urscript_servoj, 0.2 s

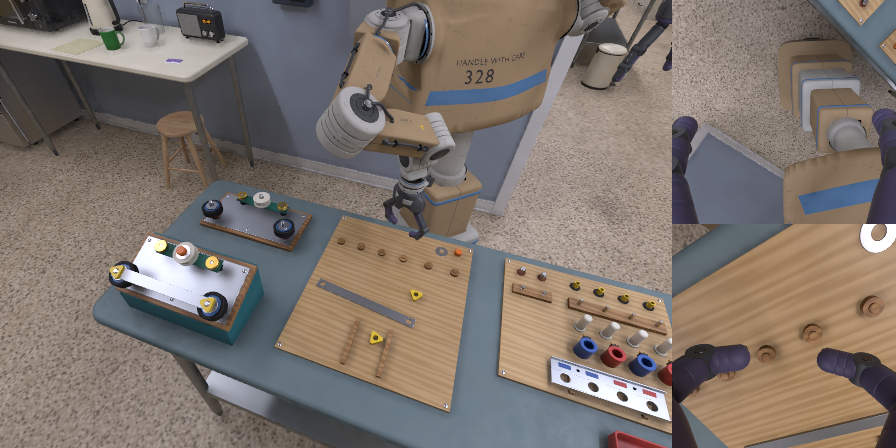R joints 83 42 -120 137 -69 -28 164, 206 -276 964, 0 0 -100, 95 30 0, 44, tips 0 -31 130, 0 30 130. L joints 150 27 -104 114 -82 54 -96, 282 201 1341, 0 0 -100, 0 -100 0, 126, tips 0 75 146, 0 -74 147. Torso joints 667. Base. Camera 753 -684 1653, -65 26 -71, 37 93 0
servoj([1.4554, 0.7374, -2.0944, 2.3985, -1.2060, -0.4952, 2.8549]) # right
rq_move(165) # right
set_thumb([0.000, -0.031, 0.130]) # right
set_index([0.000, 0.030, 0.130]) # right
servoj([2.6191, 0.4678, -1.8188, 1.9909, -1.4307, 0.9417, -1.6699]) # left
rq_move(0) # left
set_thumb([0.000, 0.075, 0.146]) # left
set_index([0.000, -0.074, 0.147]) # left
set_torso([0.667])
set_base([0.000, 0.000, 0.0000])

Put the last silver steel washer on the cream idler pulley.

servoj([1.4306, 0.5845, -2.0525, 2.2940, -1.2141, -0.4528, 2.9451]) # right
rq_move(164) # right
servoj([2.6187, 0.4689, -1.8184, 1.9918, -1.4303, 0.9422, -1.6691]) # left
set_base([0.000, 0.000, 0.0005])
